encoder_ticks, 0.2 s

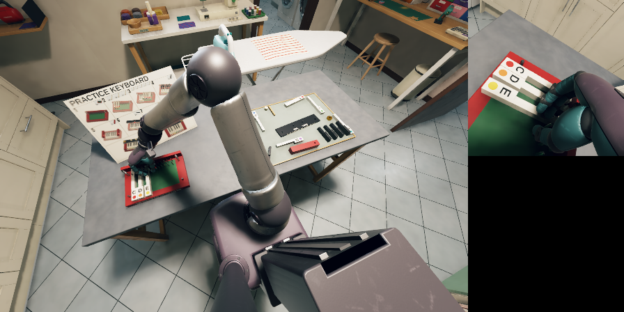R joints -19 38 21 97 38 39 -81, 391 377 55, -17 0 -98, 0 100 0, 17, tips 15 31 125, 23 62 125, 6 62 125, -10 40 66, -21 39 60. Torso joints 577. Base. Head -20 60. Camera 4 132 666, 47 -18 -87, -35 -94 0
1828,2478,2282,3150,2479,2486,1131,17,15,31,125,23,62,125,6,62,125,-10,40,66,-21,39,60,577,0,0,2048,1816,2731

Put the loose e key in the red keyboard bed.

1820,2447,2269,3145,2478,2516,1151,16,15,30,125,23,62,125,6,63,126,-10,40,65,-21,39,60,578,0,0,2048,1816,2731
